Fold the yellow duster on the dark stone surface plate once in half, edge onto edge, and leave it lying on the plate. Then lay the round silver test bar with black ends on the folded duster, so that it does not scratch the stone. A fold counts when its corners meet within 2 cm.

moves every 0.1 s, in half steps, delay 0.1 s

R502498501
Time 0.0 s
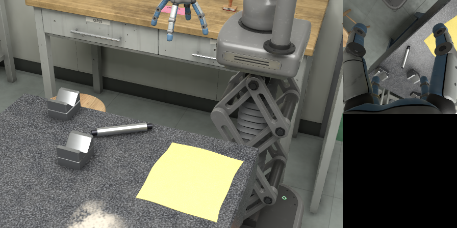C534 R511634566500600500464500407126t500427623i572500623m500572623r428500623e561547604

R502502501
R502516501e500518500
R500532502e500536500
R500544502e500548500
R500550502e498546499
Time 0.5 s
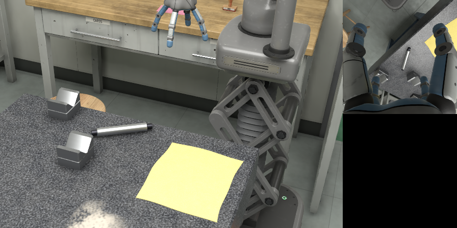C534 R511641566500600500464500407126t500427623i572500623m500572623r428500623e560553603

R502546501e498544499
R502540501e500542500
R502536501e502542501
R502538501e500542500
R502534501e502540501
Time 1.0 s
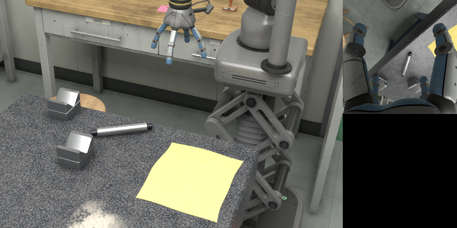C534 R511654566500600500464500407126t500427623i572500623m500572623r428500623e560565603

R502522501e505536503
hold
R500498502
hold
hold
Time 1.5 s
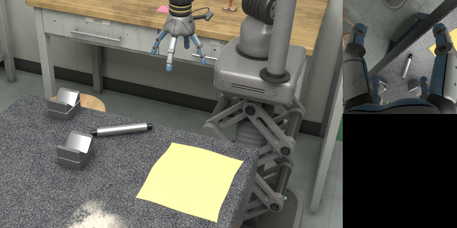C534 R511656566500600500464500407126t500427623i572500623m500572623r428500623e561570604

hold
Ri501500500r499500500
Ri506500498r494500498
Ri512500494r488500494
Ri518500489r482500489
Ri516500489r484500489
Ri513500491r487500491
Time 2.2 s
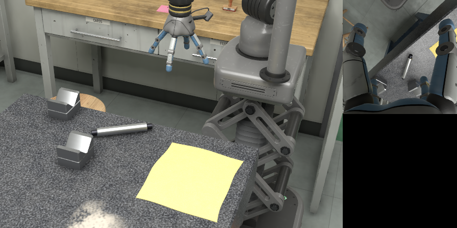C534 R511657566500600500464500407126t500427623i586500616m500572623r414500616e561570604

Ri508500494r492500494
hold
hold
R509506485500484500500t500507500m500492500
R515518469500468500500t500512500m500488500
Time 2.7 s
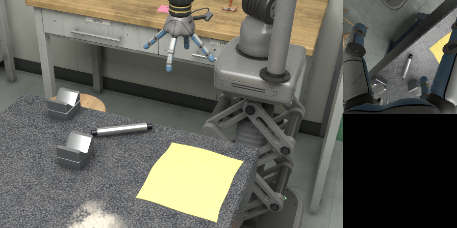C534 R511657566500600500466500406126t500428623i596500609m500572623r404500609e560570603

R521528453500450500500t500512500m500489500
R529534441500438500500t500509499m500490499
R531538434498432500500t500506500m500490500
R530538433498430500500t500505500m500489500
R529538435500432498500t500505500m500488500
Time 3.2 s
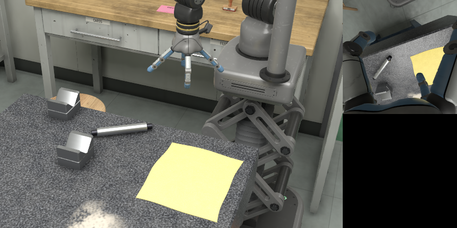C534 R518666551500600500518500402098t500443623i596500608m500555623r404500608e557574593

R529538435500432498500t500506500m500489500
R531538434498432500500t500508500m500489500
R531538434498432500500t500508500m500488500
R529538435498432500500t500508500m500488500
R528536439500434500500t500507500m500489500
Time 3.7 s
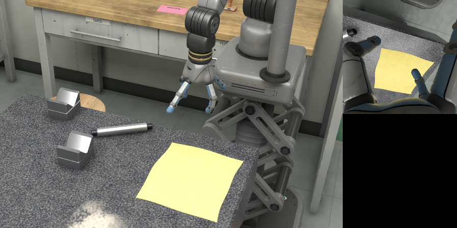C534 R526677532500600500574500433071t500454623i596500608m500538624r404500608e555582579

R523528451500446500500t500511500m500494500
R518520465498462499500t500512500m500496500
R510508483498482499500t500509500
Rt500507498i499500501m500487496r501500501
R500498502t500504500i500500499m500499500r501500500
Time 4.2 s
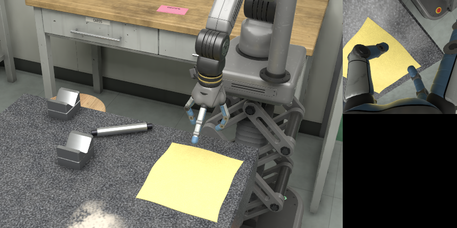C534 R530683522500600500593500463048t500468623i596500608m500529623r404500608e555587573

Rt500502500i500500499r500500499
R500498502500500500500i501500499r499500499
hold
R502508500i500500501
R500524494i499500501m500501500
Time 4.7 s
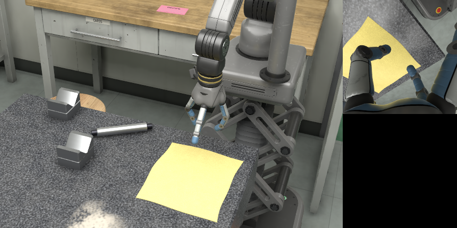C534 R530683522500600500593500463044t500471623i597500608m500528623r403500608e555587572

R501544487
R501558481
R502558483i502500498
R501546489
R501532498
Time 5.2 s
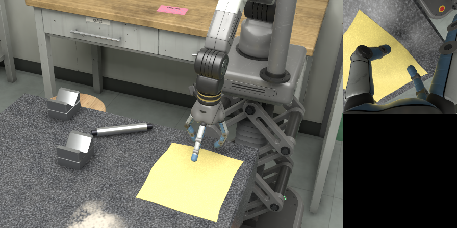C534 R530697518501600501593500463045t500471623i594500611m500529623r403500608e553596565

R500524500
R500516502
R500506502
hold
hold
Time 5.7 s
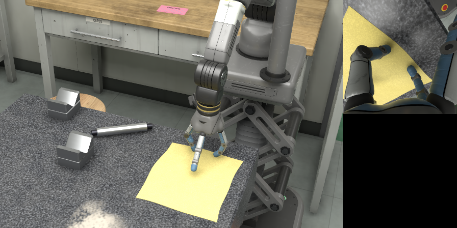C534 R530701517500600500593500463045t500471623i595500610m500529623r403500608e552598564

R506502515
R509500527
R513500536t500500501m500501501
R514500540
R515500542m500502501
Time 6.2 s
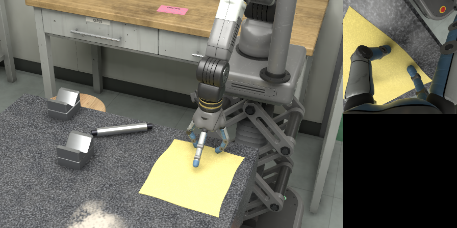C534 R532701523500600500593500463044t500472623i595500610m500529623r403500608e553594566

R515500542
R514502540t500499500
R513502534t500498500
R510502522
hold
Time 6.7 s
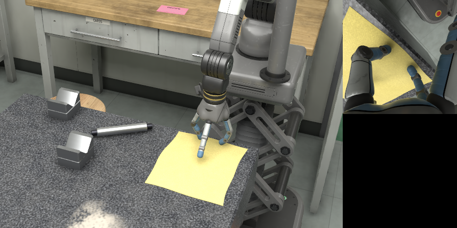C534 R535701531500600500593500463045t500471623i595500610m500529623r403500608e554590570

Rm500502500
hold
Rt500505500i501500499m500495500
Rt500511500m500489500
Rt500512500m500489500
Rt500506498m500491497r501500501
Rt500517491i499500500m500475487r505500504
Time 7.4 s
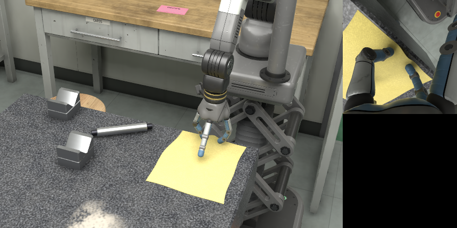C534 R535701532500600500593500463026t500481623i594500610m500520623r403500608e554590570

R500500502t500525483i497500502m500465474
Rt500524484i495500504m500468475r505500504
Rt500516490i496500503m500478483r505500504
Rt500514491i497500502m500479485r505500504
Rt500514492i498500501m500480486r505500504
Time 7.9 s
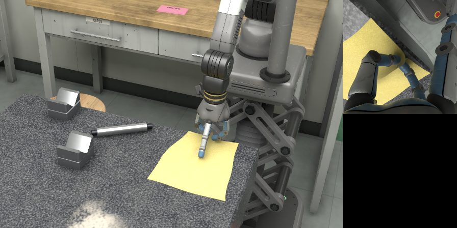C534 R535701532500600500593500463000t500492618i587500616m500506616r410500613e554590570

Rt500512493m500483489r506500504
Rt500509496i501500500m500489494r506500504
Rt500506498m500493498r506500504
R502496501t500504499m500496500r506500503
Rt500502500m500499501
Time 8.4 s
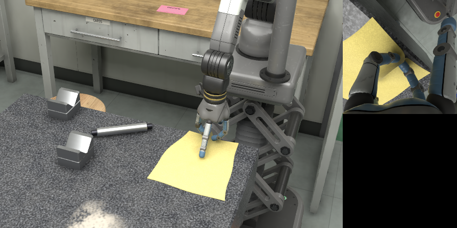C534 R535701532500600500593500463001t500491620i583500618m500505618r417500619e554590570

Rt500501500m500500501r502500501
R501498504t500501500m500502501
Rt500500501i502500498m500502502r497500498
R500498502t500499501i504500497m500503502r495500497
Rm500503502r493500495
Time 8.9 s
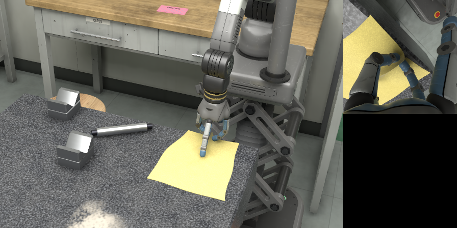C534 R535701532500600500593500463004t500491622i585500617m500508621r418500619e554590570

R500486502t500498500m500503501r493500496
R500466502t500492501i505500496m500509502r492500495
R500458502496520499500t500486501i507500494m500515501r492500494
R501466504493556498500t500485501i508500494m500516501r493500494
R501476504491582496500t500490500
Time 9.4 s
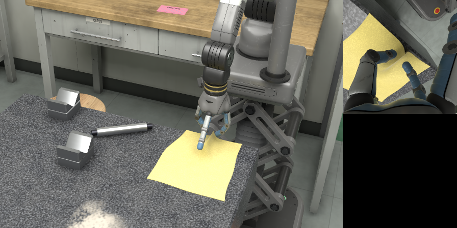C534 R535694532501600497584498446029t500478623i593500611m500520623r408500612e555585574

R501486504488590495500
R501492504486590495500
R501496504486590495500m500501500
R501498506488590495500r498500498
R503500503488592495500
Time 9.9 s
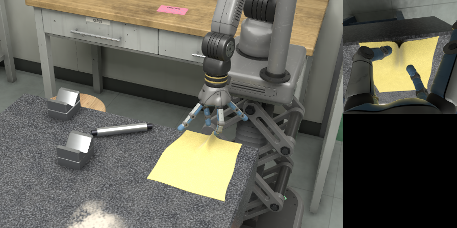C534 R535692532498599485516486402040t500473623i596500608m500527623r408500612e556582578

R503504503488584495500
R503512503491568496500r498500498
R502520501493544498500
R500528502498520499500
R500524502r496500497
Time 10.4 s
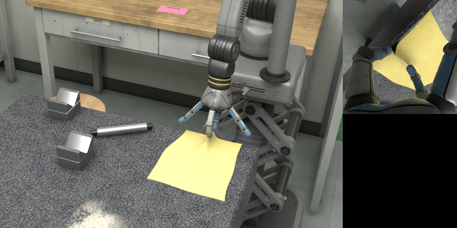C534 R536697533493598481464479409040t500473623i596500608m500527623r410500614e557583576

R500512502
hold
Rr497500497
Rr497500497
R500498500t500505500m500495500
R499498496
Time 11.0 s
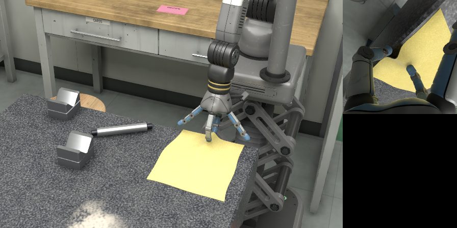C534 R535699533493598481464479409040t500473623i596500608m500527623r407500612e556584575

R499498494t500505500m500495500
R498500492502500500500t500505500m500495500
R499500494507500496500t500505500m500495500
R499500494513500495500t500505500m500495500
R498502499515500494500t500505500m500495500
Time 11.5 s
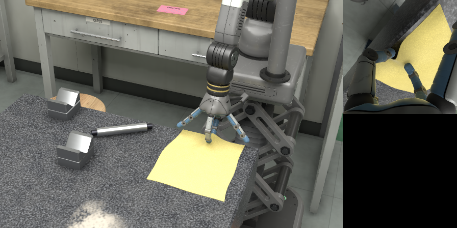C534 R535699531494599485464484408025t500482623i596500608m500519623r407500612e555586573

R500502500517500494500t500505500m500495500
R500500500517500494500t500505500m500495500
R500500500515500494500t500505500m500494500
R500498500510500498500t500505500m500494500
R502498501504500499500t500505500m500494500
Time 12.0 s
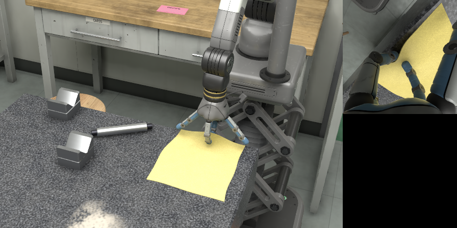C534 R535700531500600499463499407010t500489623i596500608m500512624r407500611e554590570

Rt500505500m500494500
Rt500505500m500494499
Rt500505500m500493501
Rt500506500m500492501
Rt500507499m500491500
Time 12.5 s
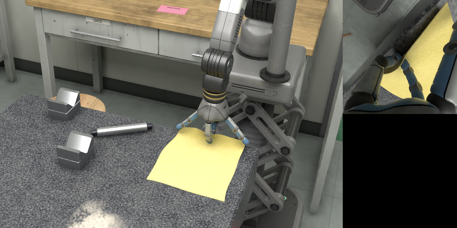C534 R535700531500600500463500407001t500494625i596500608m500508626r407500611e554590570

Rt500514492i498500501m500475487r498500498
Rt500526481i496500503m500457469r501500500
Rt500533470i495500504m500447450r503500502
Ri495500504r504500503
Ri495500504r503500502
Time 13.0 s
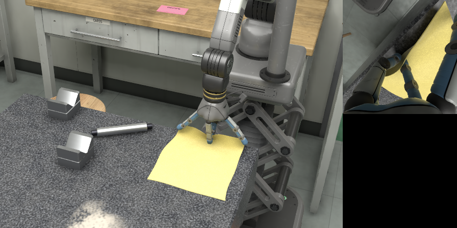C534 R535700530500600500463500407000t500494625i592500611m500506628r411500615e554590570

Ri495500504r502500501
R500494498i494500504
R495478487500498500500i494500504r499500499
R491460471500496500500i494500504
R485450456i494500503r497500498
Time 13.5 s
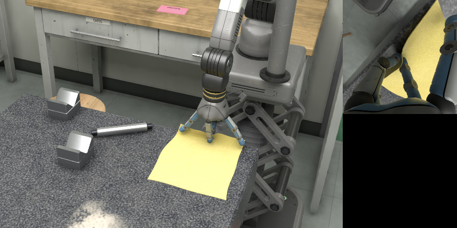C534 R534697528500600500464500407000t500494625i585500617m500505628r418500620e555589570

R480450445500498500500i494500503
R479456439
R477464434i495500502
R474474430
R474486428498500500500
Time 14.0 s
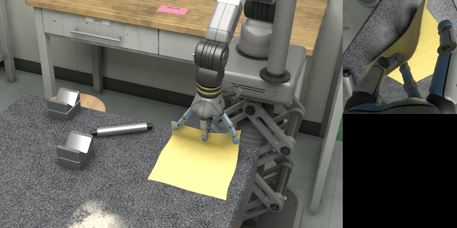C534 R528685512500600501466501406000t500494625i577500621m500505628r418500619e553596565

R474502428
R475516432
R479528441495500503500
R482532451489500505500
R485534458487500505500
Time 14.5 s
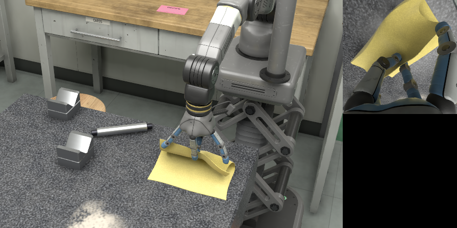C534 R522689494499600499466499406000t500494625i575500622m500505628r418500619e549618556

R487534466487500505500
R490532469487500505500
R492524475489500505500
R497512488493500504500
R500502498
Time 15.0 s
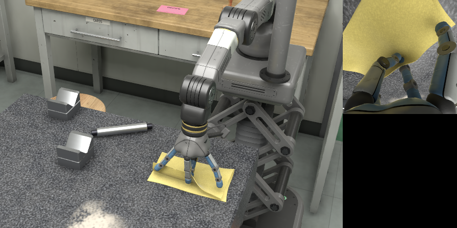C534 R518698486495599489466488407000t500494625i575500622m500505628r418500619e549628554

hold
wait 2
Rt500533472i501500500m500451454r497500498
Rt500522482i507500497m500465472r493500495
Rt500503494i513500493m500488489r488500491
Rt500492498i515500491m500511497r490500492
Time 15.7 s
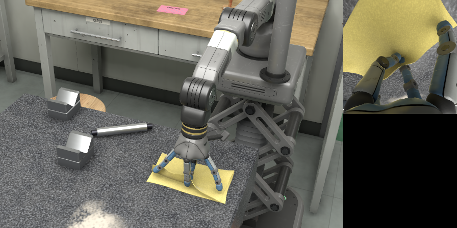C534 R518698485495599488466487407000t500493624i581500619m500505627r414500617e549628554

Rt500491499i513500491m500514497
Rt500490500i510500492m500512495
Rt500496500m500506498r496500497
Rm500501500
hold
